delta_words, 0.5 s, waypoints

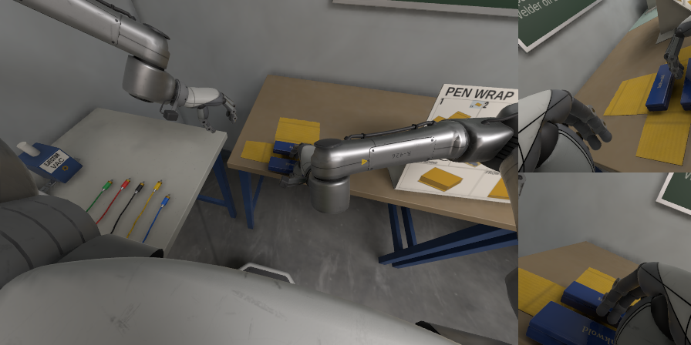R 111 477 356, -19 91 37, 21 -33 92, 49, tips 13 18 134, 25 83 135, 7 83 135, -11 84 131. L -119 398 461, 18 98 11, -82 21 -53, 54, tips 13 -15 134, 25 -86 135, 6 -86 136, -11 -86 131. Base. Camera 510, 0 83 56, 100 0 0

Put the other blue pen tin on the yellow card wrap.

R left 1 away 26 tipaway 3 ccw 5 tipright 2 close 1t500501500i500501500m500501500r500500500 L right 0 open 1t500500500i500500500r500500500
